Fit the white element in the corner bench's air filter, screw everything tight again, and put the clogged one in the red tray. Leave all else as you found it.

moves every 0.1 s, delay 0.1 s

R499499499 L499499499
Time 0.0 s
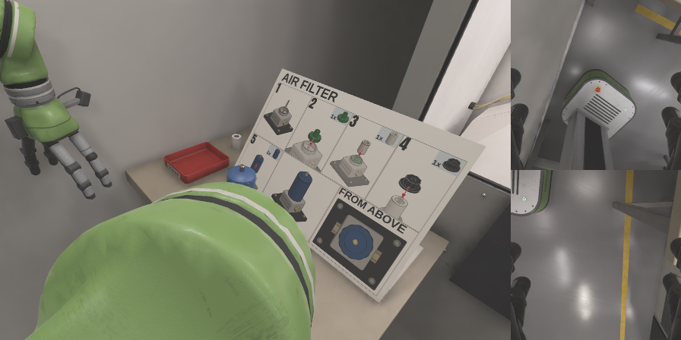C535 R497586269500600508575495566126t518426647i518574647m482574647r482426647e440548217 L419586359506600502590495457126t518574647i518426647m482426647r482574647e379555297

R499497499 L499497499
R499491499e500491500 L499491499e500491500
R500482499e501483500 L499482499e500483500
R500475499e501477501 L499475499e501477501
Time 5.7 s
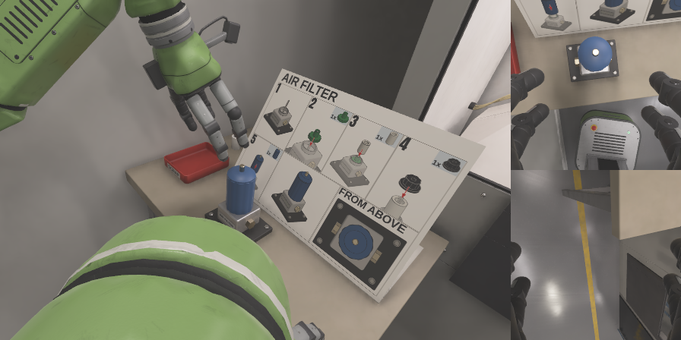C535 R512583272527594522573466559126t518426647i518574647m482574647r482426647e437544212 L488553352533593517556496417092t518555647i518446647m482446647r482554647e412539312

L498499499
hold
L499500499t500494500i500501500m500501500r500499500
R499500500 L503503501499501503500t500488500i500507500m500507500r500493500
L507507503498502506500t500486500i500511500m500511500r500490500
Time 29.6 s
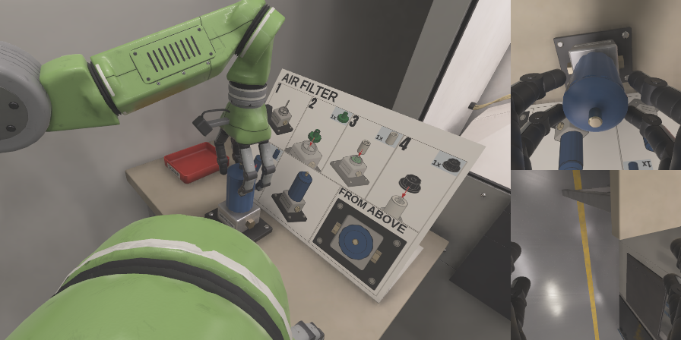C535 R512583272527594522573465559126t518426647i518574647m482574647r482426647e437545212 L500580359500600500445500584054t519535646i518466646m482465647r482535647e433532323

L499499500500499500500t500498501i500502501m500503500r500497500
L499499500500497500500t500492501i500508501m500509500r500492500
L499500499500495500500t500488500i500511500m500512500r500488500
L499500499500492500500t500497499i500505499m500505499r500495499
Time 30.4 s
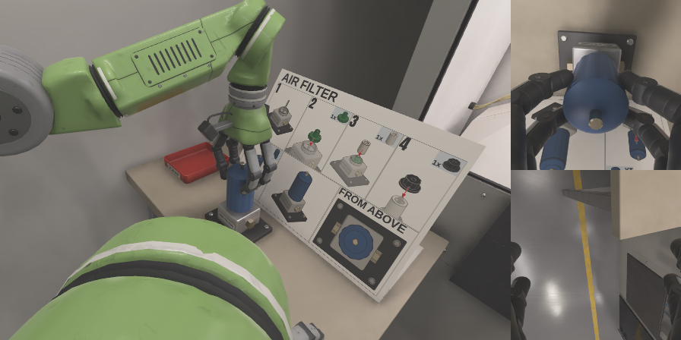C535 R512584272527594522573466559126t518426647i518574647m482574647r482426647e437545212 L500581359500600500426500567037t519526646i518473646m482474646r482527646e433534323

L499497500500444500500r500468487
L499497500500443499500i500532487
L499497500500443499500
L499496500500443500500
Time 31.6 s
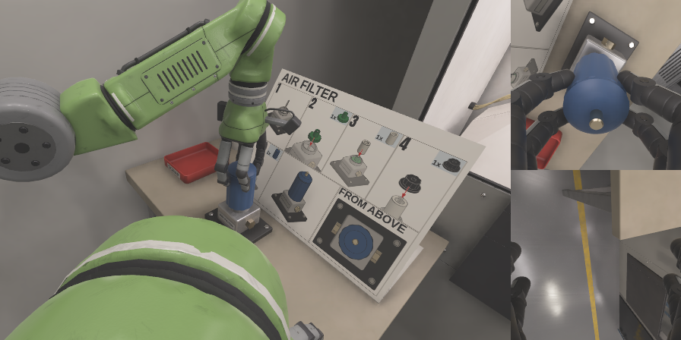C535 R512583272527594522573466559126t518426647i518574647m482574647r482426647e437545212 L500580359500600500466500406036t519525646i518474646m482475646r482526646e436543325

L499496499500506500500
L498492499500513500500
L498486500500522500500
L499481500500530500500
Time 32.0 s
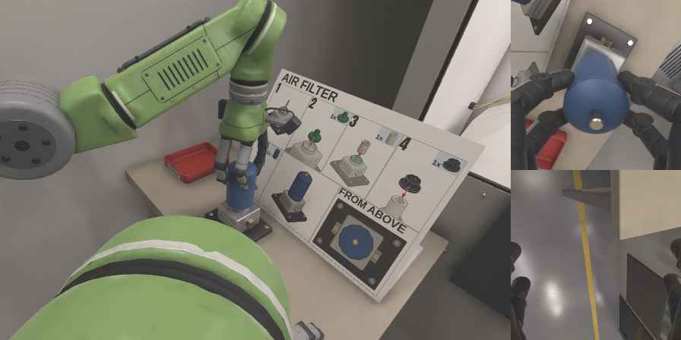C535 R512584272527594522573466559126t518426647i518574647m482574647r482426647e437545212 L500579359500600500458500409036t519525646i518474646m482475646r482526646e436542325

L500476500500540500500
L499473499500547500500
L500472498500550500500
L501474496500550500500
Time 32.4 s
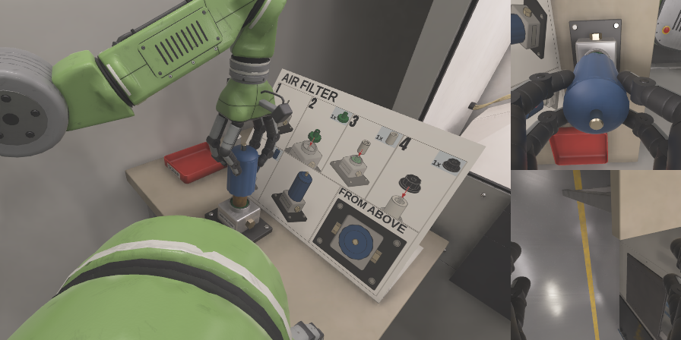C535 R512584272527594522573466559126t518426647i518574647m482574647r482426647e437545212 L500570360500600500417500445036t519525646i518474646m482475646r482526646e436533325

L505481488500551500500
L510488479500552500500
L515496471500552500500
L519502465500553500500
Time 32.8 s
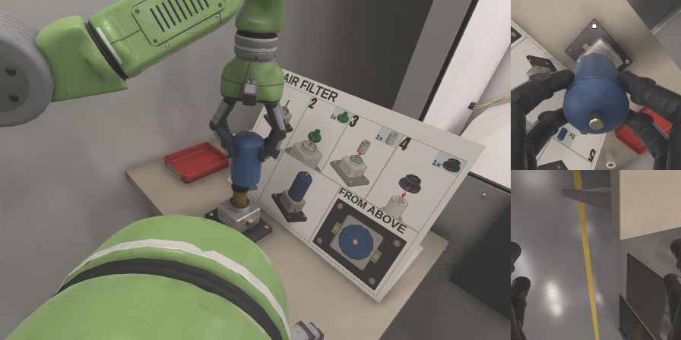C535 R512583272527594521573466559126t518426647i518574647m482574647r482426647e437545212 L502562355500600500401500516036t519525646i518474646m482475646r482526646e437524323

L520508463501553500500
L518513464501553500500
L515518469500553499500
L512523476500553500500
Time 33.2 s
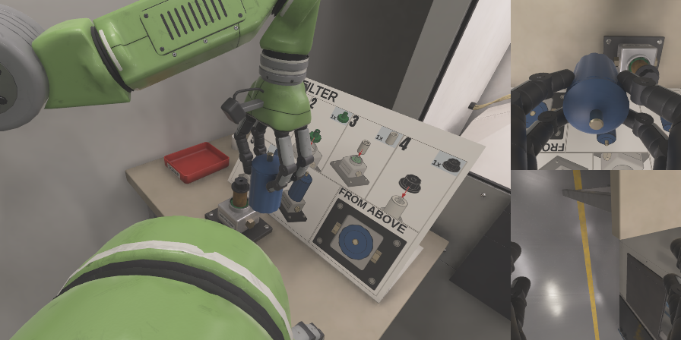C535 R512584272527594521573466559126t518426647i518574647m482574647r482426647e437545212 L511565341500600501441499581036t519525646i518474646m482475646r482526646e440523317

L508528483500553500500
L506532487500553500500
L503534491500550499500
L502533494500546499500
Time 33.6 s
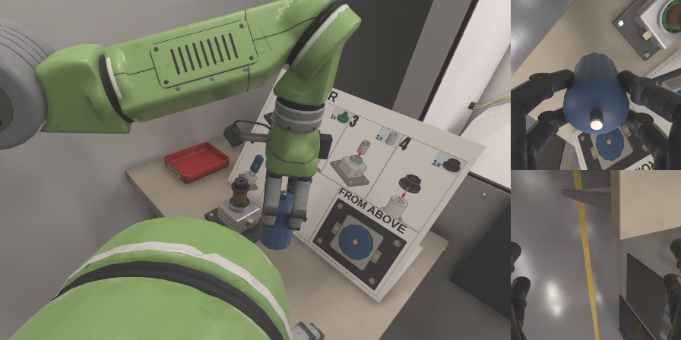C535 R512583272527594522573466559126t518426647i518574647m482574647r482426647e437545212 L516577333499600501516499599036t519525646i518474646m482475646r482526646e442526314

L500530497500540500500
L499526499500535500500
L498521500500528499500
L498517500500522499500
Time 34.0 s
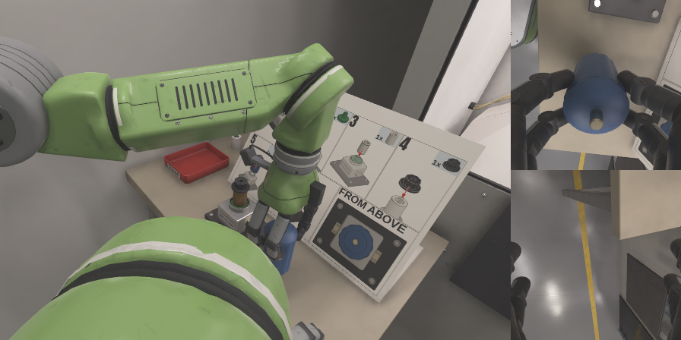C535 R512583272527594522573466559126t518426647i518574647m482574647r482426647e437545212 L517590331500600501569499572036t519525646i518474646m482475646r482526646e442530313

L498511500500515499500
L498507500500509500500
L499503500500504500500
L499500500
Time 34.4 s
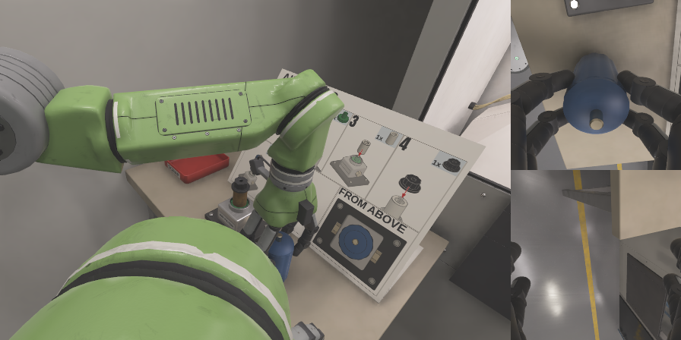C535 R512583272527594522573466559126t518426647i518574647m482574647r482426647e437545212 L517596331500600501585499553036t519525646i518474646m482475646r482526646e441532313

hold
hold
L499501500500501500500t500490497i500517495m500516495r500483495
L498501500500503500500t500501500i500501500m500501500r500499500
L498501500500503500500i500499500m500499500r500501500
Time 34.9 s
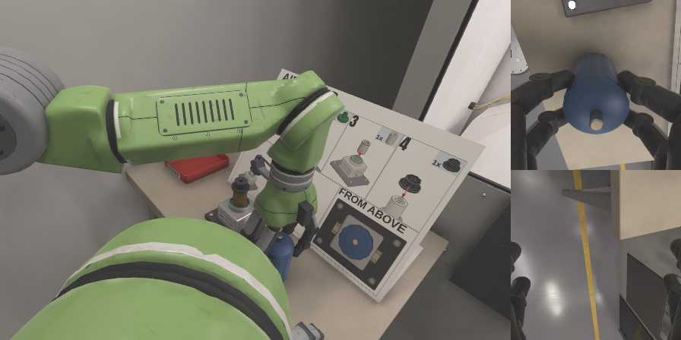C535 R512584272527594522573466559126t518426647i518574647m482574647r482426647e437545212 L517596331501600501586499552036t519525646i518474646m482474646r482526646e441531313

L498501500500503500500t500501500i500499500m500499500r500501500
L498501500500503500500t500501500i500498500m500498500r500501500
L498499499t500502500i500498500m500498500r500502500
L499492499t499509500i500491500m500491500r500508500
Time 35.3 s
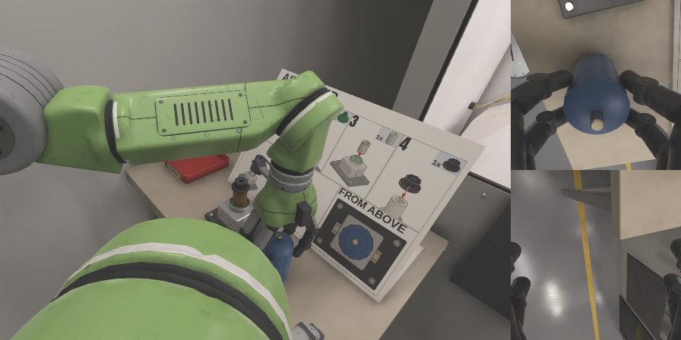C535 R512584272527594522573466559126t518426647i518574647m482574647r482426647e437545212 L517596331501600501588499548041t519528646i518471646m482472646r482529646e441531313

L499483500t499510500i500492500m500491500r500509500
L499471500500498500500r500507500
L498462501500499500500t500502501m500497501r500502501
L495461506500508500500
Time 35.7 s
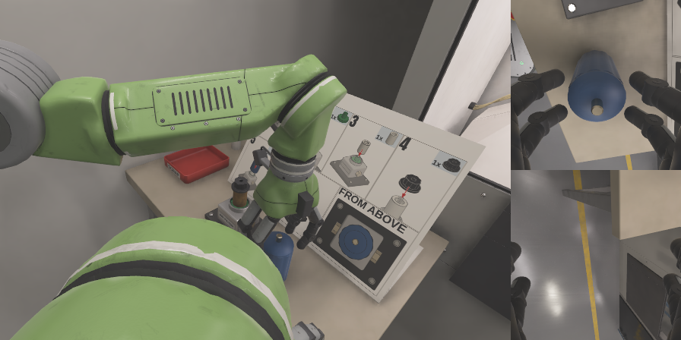C535 R512583272527594522573466559126t518426647i518574647m482574647r482426647e437545212 L517590331501600501588499548058t518537646i518464646m482464646r482537646e441529313

L489466512500520500500r500499500
L482475520500533501500i500500501
L477482526500544501500
L475489530500549501500e487496509
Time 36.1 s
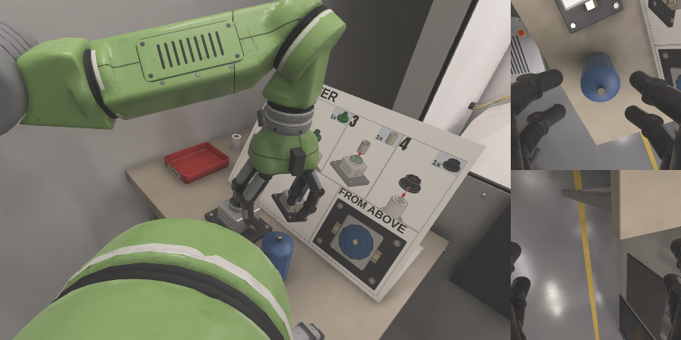C535 R512584272527594522573466559126t518426647i518574647m482574647r482426647e437545212 L513576335501600501597498524058t518537647i518463646m482463647r482537647e438522315

Re501501501 L476493530500549501500e489505509
L477497531501550501500
L479500530501550501500
L481507526500547501500
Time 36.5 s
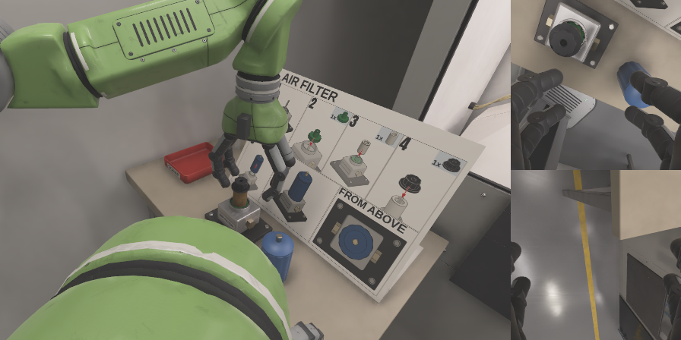C535 R512583272527594522573466559126t518426647i518574647m482574647r482426647e437546213 L503572348501600500589499454058t518537647i518463647m482463647r482537646e431522318

L485511521500543501500
L490516514501535501500
L495518508501526500500
L497515503500517500500
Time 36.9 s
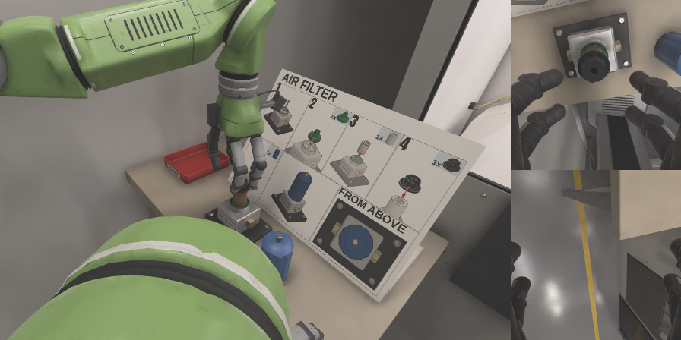C535 R512583272527594522573466559126t518426647i518574647m482574647r482426647e437546213 L496577357500600500545500411058t518537647i518463647m482463647r482537646e428520321

L498509501500511500500
L499505499
hold
hold
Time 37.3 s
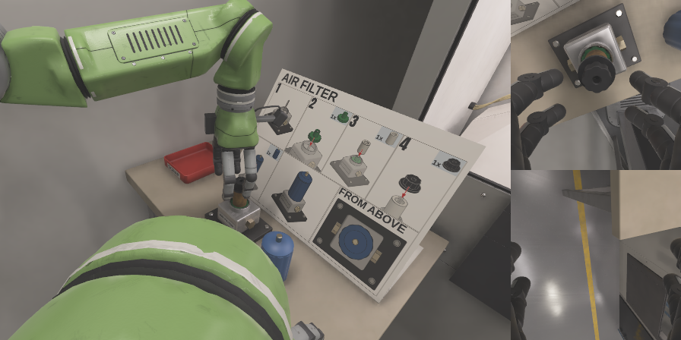C535 R512583272527594522573466559126t518426647i518574647m482574647r482426647e437546213 L495582358500600500528500404058t518537647i518463647m482463647r482537646e428522321

hold
L499499500500499500500t500494500i500506500m500506500r500495501
L499499499500498500500t500488500i500511500m500511500r500489501
Re501499500 L499499499500497500500t500487500i500512500m500512500r500488501e500507500
L500499499500497499500t500487500i500513500m500513500r500487500
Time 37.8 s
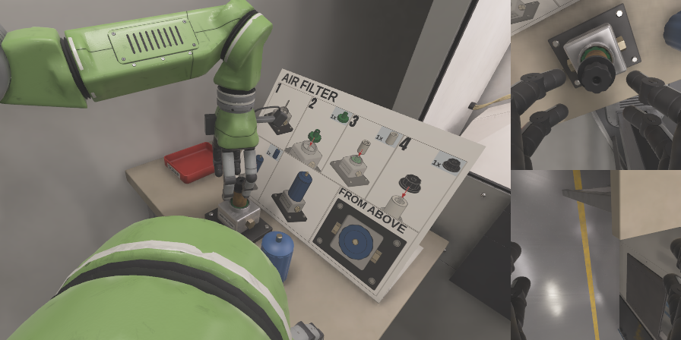C535 R512583272527594522573466559126t518426647i518574647m482574647r482426647e437546213 L495582358500600500530500405048t518532647i518468647m482468647r482533647e428522321

L499500499500497500500t500487499i500513499m500513499r500486499
L499500499500497500500t500497499i500507499m500507499r500493499
Lt500495498i500507497m500507497r500492497
L499500499500498500500t500489495i500515494m500513494r500486494
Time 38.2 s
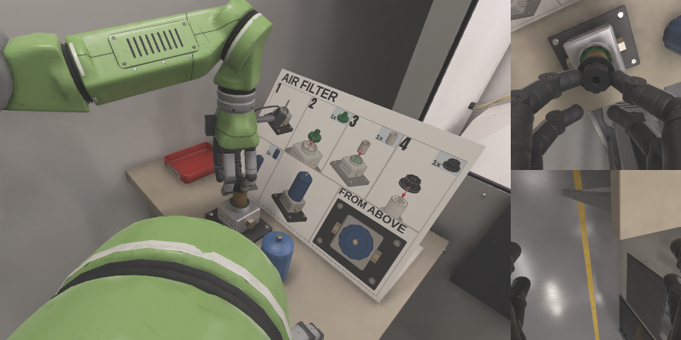C535 R512583272527594522573466559126t518426647i518574647m482574647r482426647e437545212 L496582358500600500534500406023t518519647i518480647m482482646r482518647e428524321

L499499499500497500500t500482493i500523490m500521491r500479490
L500499499501497500500
L500499499501496500500t500483493i500524490r500489495
L499498499500492500500t500483493
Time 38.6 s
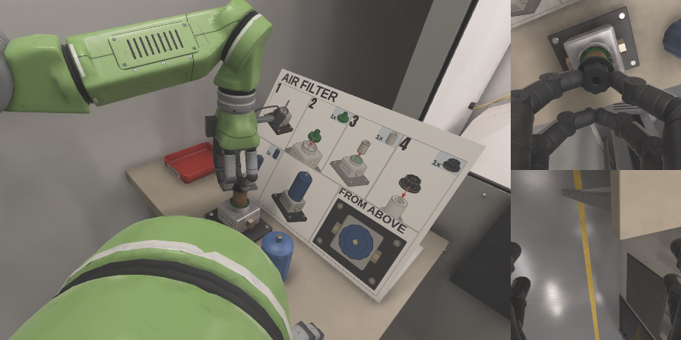C535 R512584272527594522573466559126t518426647i518574647m482574647r482426647e437545212 L496582357500600500537500407020t518517646i518482646m482494641r482506641e428524321

L500498498500484500500
L502499496500473499500
L503499495500460499500
L505499494500449500500e505504500
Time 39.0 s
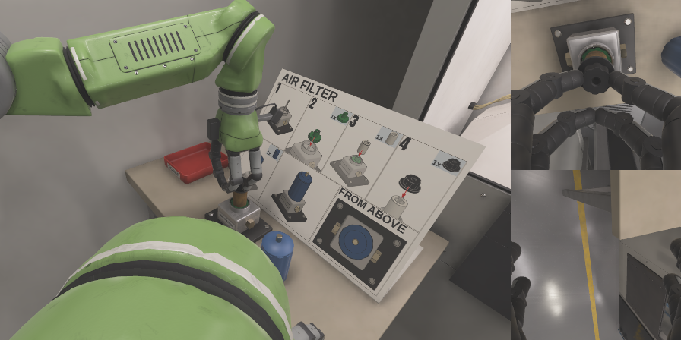C535 R512584272527594522573466559126t518426647i518574647m482574647r482426647e437545212 L496582357500600500558500419020t518517646i518482646m482494641r482505641e428526320

L507499495500444500500
L508499497500443500500
L508499499501442500500
L508499500501442500500
